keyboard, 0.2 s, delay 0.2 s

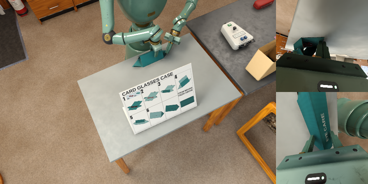R 42 1149 927, -5 100 8, -46 -10 88, 52. L 140 1184 956, -37 73 -57, 83 0 -55, 0. Base. Camera 1201, -5 88 47, 100 6 0

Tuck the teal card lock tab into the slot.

R> d1 f2 s1 x1 L> x1
